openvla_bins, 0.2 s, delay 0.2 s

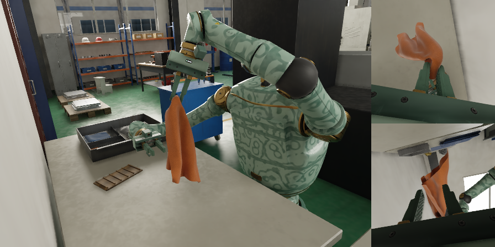R -106 103 927, 52 33 -79, 85 -22 47, 36. L -26 -73 702, -32 94 15, -95 -31 -8, 13. Base. Camera 570, -7 -94 -32

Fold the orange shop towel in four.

128 128 128 128 128 128 83 128 128 128 128 128 128 10 128 128 128
